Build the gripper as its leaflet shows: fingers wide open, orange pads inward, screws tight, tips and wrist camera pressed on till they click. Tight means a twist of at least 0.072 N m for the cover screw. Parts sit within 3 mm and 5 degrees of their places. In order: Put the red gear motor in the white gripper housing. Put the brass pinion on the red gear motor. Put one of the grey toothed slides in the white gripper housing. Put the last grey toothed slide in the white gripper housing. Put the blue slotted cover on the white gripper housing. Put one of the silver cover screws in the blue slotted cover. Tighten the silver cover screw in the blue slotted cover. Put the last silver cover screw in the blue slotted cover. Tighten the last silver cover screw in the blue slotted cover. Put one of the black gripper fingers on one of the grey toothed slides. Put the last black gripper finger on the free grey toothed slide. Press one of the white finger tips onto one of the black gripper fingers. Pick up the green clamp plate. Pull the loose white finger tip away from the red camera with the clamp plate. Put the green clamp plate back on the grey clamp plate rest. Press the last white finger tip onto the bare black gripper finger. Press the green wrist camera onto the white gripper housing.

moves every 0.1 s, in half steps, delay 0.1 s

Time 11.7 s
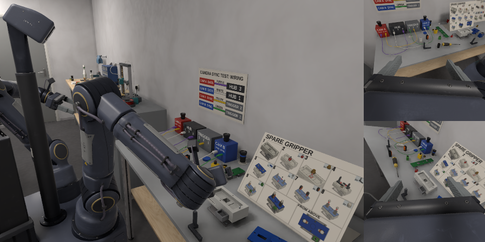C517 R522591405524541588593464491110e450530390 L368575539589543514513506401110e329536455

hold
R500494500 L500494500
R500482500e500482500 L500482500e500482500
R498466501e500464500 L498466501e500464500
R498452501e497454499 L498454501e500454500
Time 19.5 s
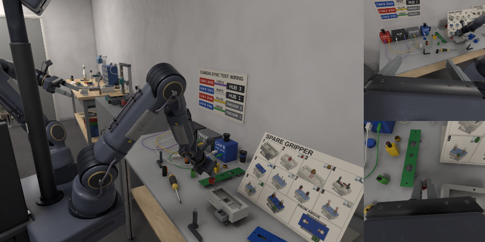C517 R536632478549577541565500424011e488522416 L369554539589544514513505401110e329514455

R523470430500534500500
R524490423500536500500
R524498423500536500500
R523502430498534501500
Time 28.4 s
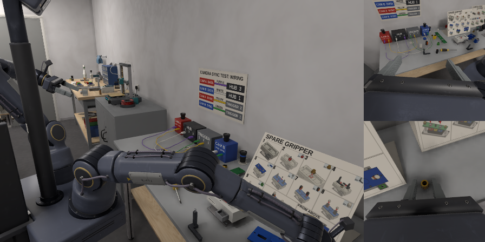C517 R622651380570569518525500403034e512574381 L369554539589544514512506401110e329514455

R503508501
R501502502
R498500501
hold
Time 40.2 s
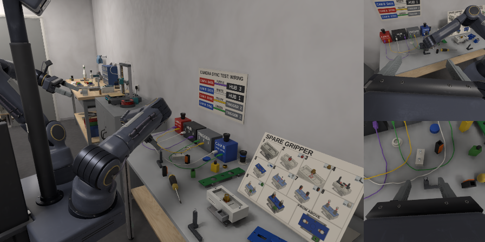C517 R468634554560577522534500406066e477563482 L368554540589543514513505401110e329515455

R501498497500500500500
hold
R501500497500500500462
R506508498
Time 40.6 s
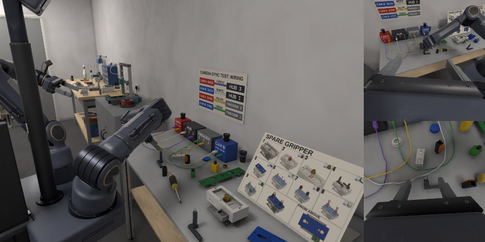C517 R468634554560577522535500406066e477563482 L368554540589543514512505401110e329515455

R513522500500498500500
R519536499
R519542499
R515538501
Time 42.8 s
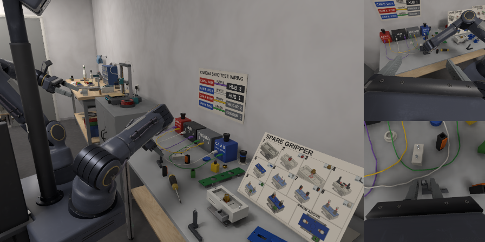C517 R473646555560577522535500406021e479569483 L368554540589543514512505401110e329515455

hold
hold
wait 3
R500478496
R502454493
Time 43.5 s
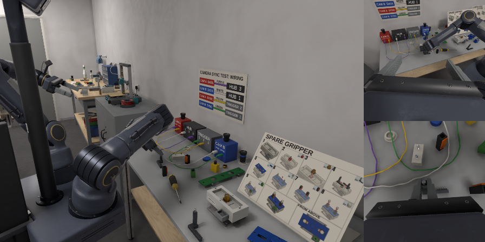C517 R473646555560577522535500406012e479569483 L368554540589543514512505401110e329515455

R508428486500498500500
R515414473500496500500e525450465
R531420452
R547436431500496500500
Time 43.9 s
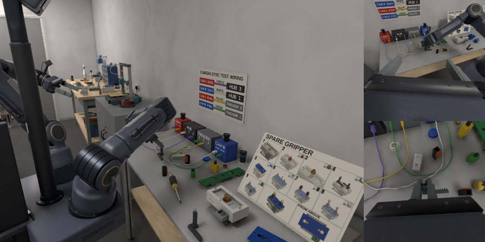C517 R475631551560577524537500407012e482561479 L368554540589543514512505401110e329514455

R560456414500496500500
R562470409
R563482406500498500500e551466408
R563488406500496500500e547470403
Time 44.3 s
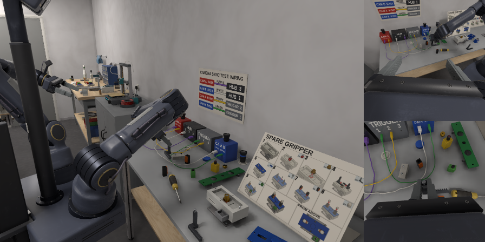C517 R487623534559577525539500408012e493550462 L368554539589543513512505401110e329514455

R563492406e538470401
R563492406500498500500e526468398
R561492407500496500500e518468395
R562492409e510468394
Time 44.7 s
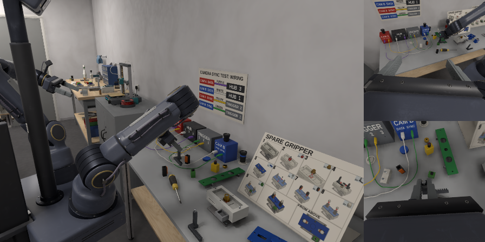C517 R501621515558577527542501409012e502544440 L368554539589543513512505401110e329514455

R562494409498496501500e499468394
R561496407e488468393
R562496404499496498500
R563496406499496498500
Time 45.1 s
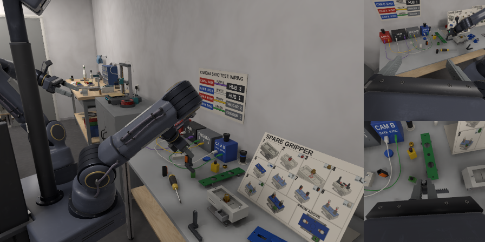C517 R514621495557577528544500410012e502537417 L369554539589543513512505401110e329514456

R561496407
R561498407500496500500
R563498406500496500500e447468426
R560498409500496500500
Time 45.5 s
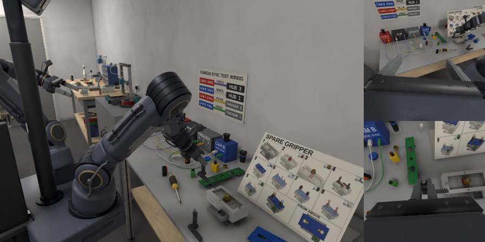C517 R528621476556577530547500412012e493529398 L369554539589543514512505401110e329514456

R557498417
R547500431499498498500
R530508455
R514516475
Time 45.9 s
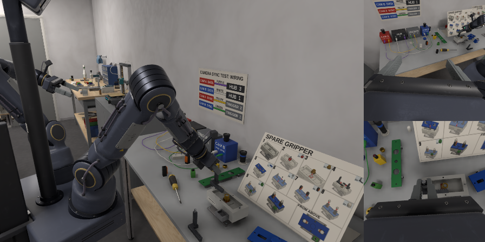C517 R539621460556576532549500413012e484524389 L368554539589543514512505401110e329514456

R505512490
hold
R497498499500498500500
hold
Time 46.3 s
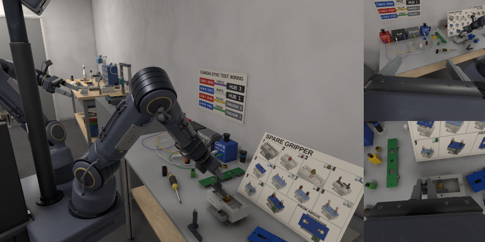C517 R540623458556577532549500413012e485525387 L369554539589543514512505401110e329514455

R500498500500500500500
R500498500
hold
R497500499
R498502501500502500500
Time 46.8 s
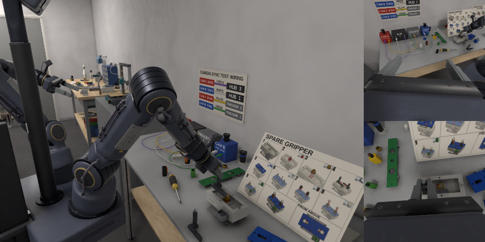C517 R540623458556577532550500413012e485525387 L369554539589543514512505401110e329514455

R498506501
R498508501
R498510501
R500508500
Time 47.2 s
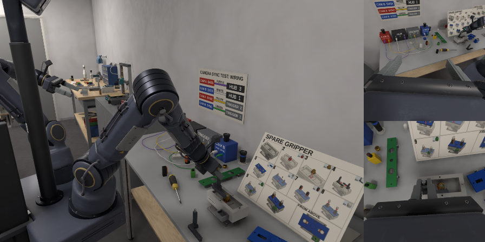C517 R540625458556577531549500413012e486526387 L369554539589543514512505401110e329514455

R502508499
R502510499
R500510500
R498508501
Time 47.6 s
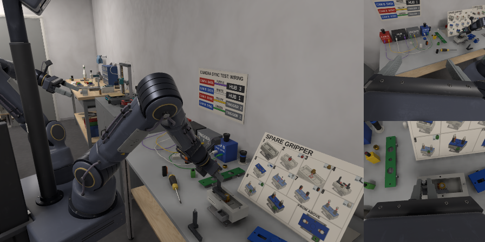C517 R541627459556577531549500413012e489529386 L369554539589543514512505401110e329514455

R497508499
R495508498
R495508498
R497508499
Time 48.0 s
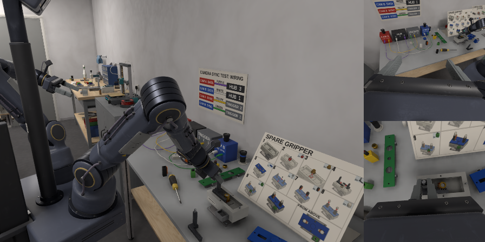C517 R540629458556577531549500413012e491531386 L369554539589543514512505401110e329514455

R497510499
R497508499
R497506499
R497504499
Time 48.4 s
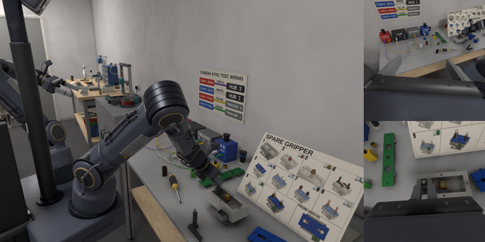C517 R540632458556577532549500413012e492533385 L369554539589543514512505401110e329514455

R497498499
hold
hold
hold
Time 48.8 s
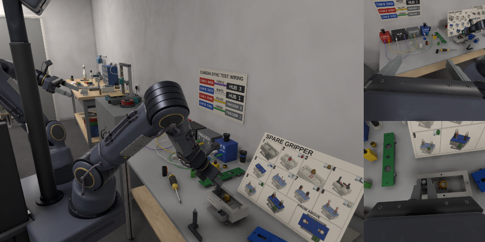C517 R540632458556577531549500413012e492533385 L369554539589543514512505401110e329514455

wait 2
R500498500500500500514
R500498500500500500513
hold
R497500499
R497500499
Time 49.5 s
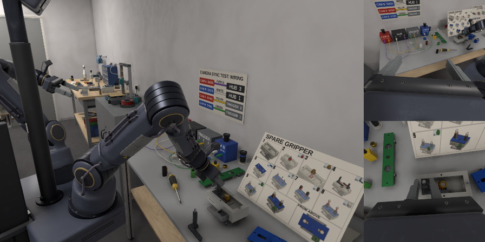C517 R540632458556577532549500413025e492533385 L369554539589543514512505401110e329514455

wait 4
R498500501
R499500503
hold
hold
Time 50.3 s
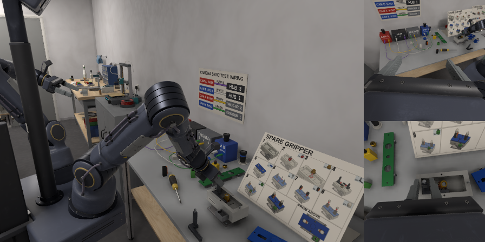C517 R540632459556577532549500413025e493533385 L369554539589543514512505401110e329514455

R497478499
R497458497500498500540
R490448491499488503540
R483454483499478503540
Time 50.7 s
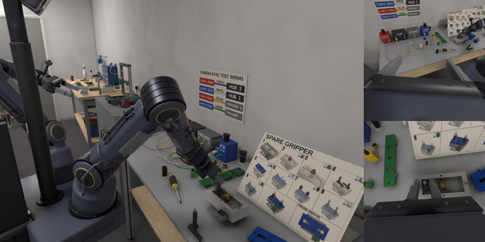C517 R540628458556577532549500413025e489529386 L369554539589544514512505401110e329514455

R471472479500470500538
R458492479499466503500
R450502480499464503500e452464525
R446500486498468501500e454466532
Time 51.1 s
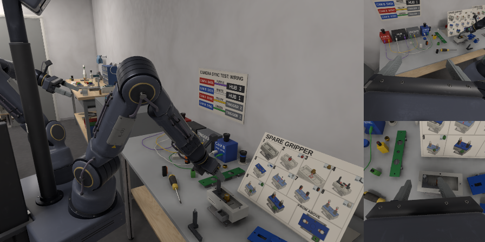C517 R534622454547578541566500424066e475518389 L368554539589543514512505401110e329514455

R438504487498470501500e458474524
R424504486499466503500e460480513
R421506483497464503500e463486503
R425506481497462503500
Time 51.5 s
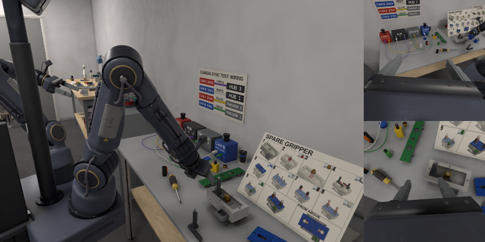C517 R521622451536578551582500442066e465512393 L368554539589543514513505401110e329514455

R435508481497462503500
R450508480496464501500
R467510476496464501500
R481510473498462501500
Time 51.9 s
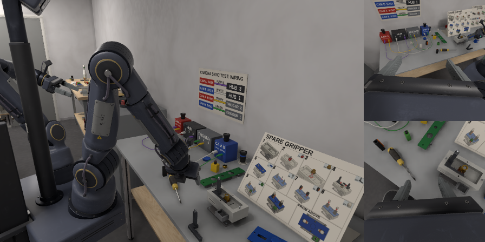C517 R508623447520580556594500466066e460510394 L368554539589543514512505401110e329514455

R497510469498462501500
R513510465496464501500
R527510462496464501500
R535510461496464501500
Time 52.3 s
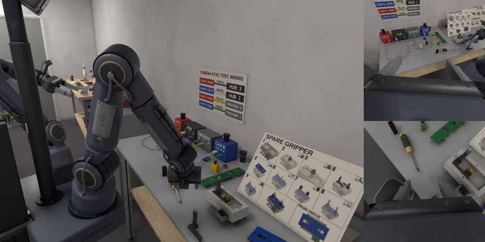C517 R507625441504581558600500493066e464512393 L368554539589543514512505401110e329514455

R537512461497462499500
R535512461497462499500
R527512464497464499500
R517512466496464500500
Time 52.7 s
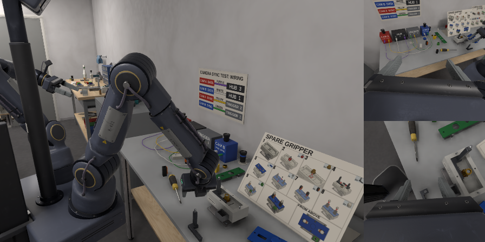C517 R514628433489582556598500520066e474517390 L368554539589543514512505401110e329514455

R506512470496466500500
R495514476497470499500
R490516485499478498500
R490520491500486500500
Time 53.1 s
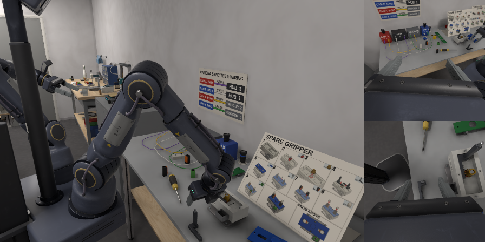C517 R516631426476584549590500543066e481521389 L369554539589543514512505401110e329514455

R493518494500492500500
hold
hold
hold
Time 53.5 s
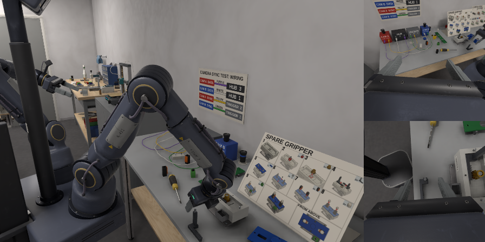C517 R515634425473584548587500550066e483523389 L369554539589543514512505401110e329514455

R498512505500500500462
R497526510
R494538513
R494542513
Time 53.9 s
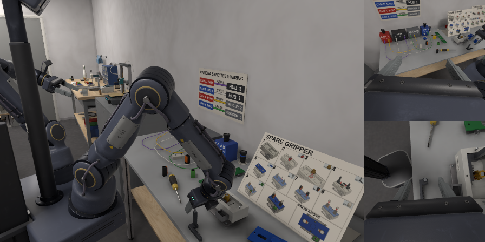C517 R514637426473584548587500550066e485525389 L368554539589543514512505401110e329514455

R493538509
R496532506
R497522503
R497512503
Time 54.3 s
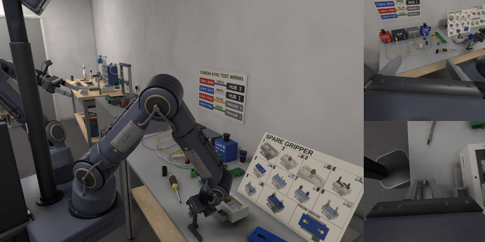C517 R513645428473584548587500550028e490529388 L369554539589543514512505401110e329514455

R498504501
hold
hold
hold
R498500501498500501472
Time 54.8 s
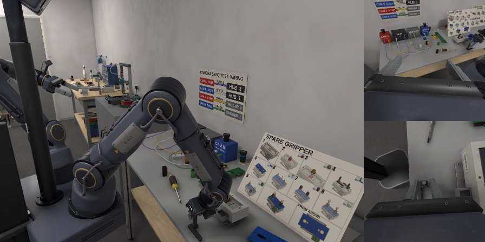C517 R513647428473584548587500550028e491530388 L369554539589543514512505401110e329514455

hold
hold
R500498500
hold
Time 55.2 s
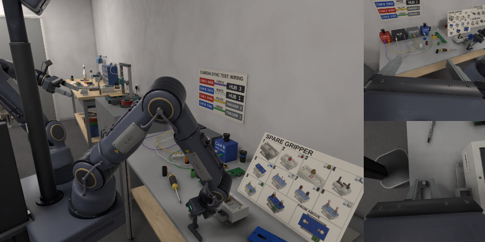C517 R513647428473584547587501550017e491530388 L369554539589543514512505401110e329514455

hold
hold
hold
R498478501500498500500
R500454500500494500500
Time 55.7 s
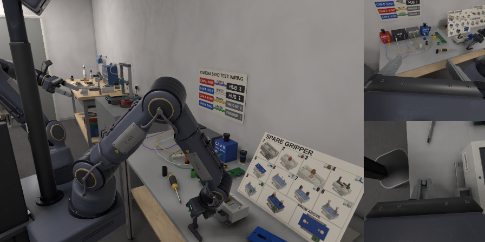C517 R513647428472584547587501550012e491530388 L369554539589543514512505401110e329514455

R502430499499484498500
R502418499500474500500e464468507
R504414500500466500500
R504420500500464500500
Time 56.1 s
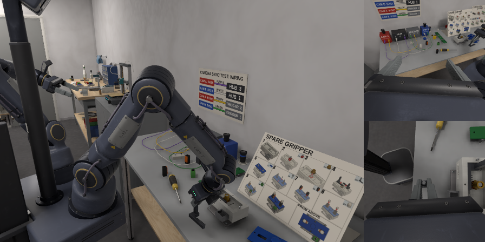C517 R514632428466584542579500561012e485524390 L368554539589543514512506401110e329514455

R504432500502462499500
R505442496503462501500
R504454492501462502500
R503464490500462500500
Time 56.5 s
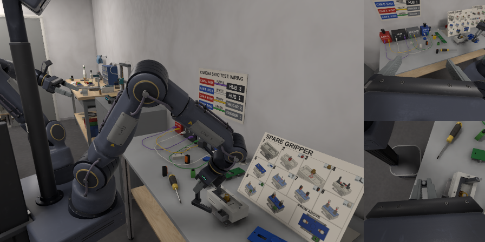C517 R515618428456584532559500581012e481521392 L369554539589543514512505401110e329514455

R503474490500464500500
R502480489500464500500
R503486486500462500500
R503492484500462500500
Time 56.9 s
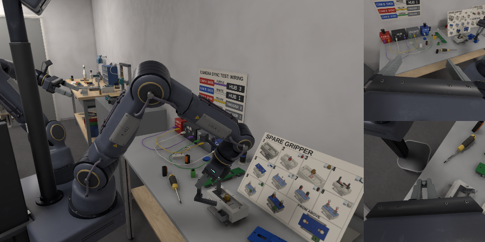C517 R516613425449584519535500594012e483521393 L369554539589543514512505401110e329514455

R501496485500462500500
R501496485500464500500
R502496482500462500500
R502496482500464500500
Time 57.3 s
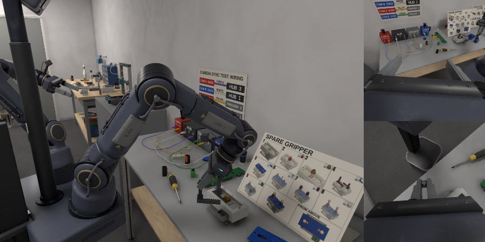C517 R517612422446584505508500600012e486523394 L369554539589543514512505401110e329514455

R503496484498464501500
R503498484500462500500
R503498486500462500500e506506500
R504496488500464500500e506506500
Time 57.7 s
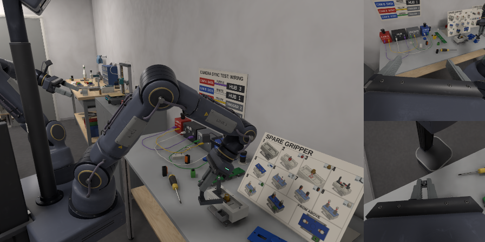C517 R518612418446584490481500598012e487524396 L369554539589544514512505401110e329514455

R507496491500464500500e508504504
R511496494500462500500e507504508
R513498500500462500500e510506509
R516498503500462500500
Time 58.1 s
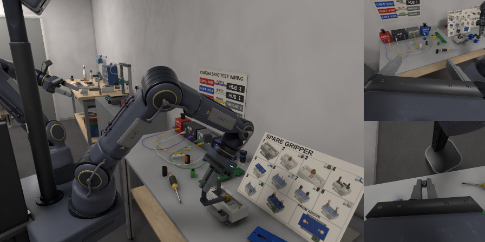C517 R520612417451584476455500589012e489525396 L369554539589543514513505401110e329514455

R519498506499462498500
R522500509499464498500
R526500514500464500500
R527500515500462500500
